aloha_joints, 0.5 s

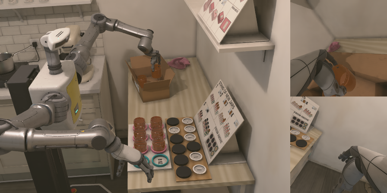R joints 83 124 -87 116 -87 48 -156, 446 -515 253, 0 0 -100, 99 -17 0, 104, tips 9 -10 133, 25 112 135, 6 113 135, -11 113 131. L joints 108 96 -119 99 -111 68 -89, 554 570 189, 2 0 -100, -46 -89 -1, 41, tips 12 -12 134, 16 -90 135, 7 -47 70, -11 -45 61. Torso joints 718. Base. Camera 539 -1391 1101, -3 86 -50, 100 1 -5
[1.878, 1.678, -2.070, 1.727, -1.936, 1.187, -1.547, 0.39, 0.012, -0.012, 0.134, 0.016, -0.090, 0.135, 0.007, -0.047, 0.070, -0.011, -0.045, 0.061, 1.445, 2.156, -1.523, 2.023, -1.522, 0.834, -2.721, 1.00, 0.009, -0.010, 0.133, 0.025, 0.112, 0.135, 0.006, 0.113, 0.135, -0.011, 0.113, 0.131, 0.718, 0.000, 0.000, 0.000]

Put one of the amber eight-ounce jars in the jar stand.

[2.047, 1.548, -1.997, 1.900, -1.833, 1.444, -1.391, 0.25, 0.013, -0.047, 0.127, 0.020, -0.055, 0.128, 0.007, -0.048, 0.068, -0.011, -0.046, 0.060, 1.445, 2.155, -1.522, 2.023, -1.523, 0.836, -2.721, 1.00, 0.009, -0.010, 0.133, 0.025, 0.112, 0.135, 0.007, 0.113, 0.135, -0.011, 0.113, 0.131, 0.718, 0.000, 0.000, 0.000]
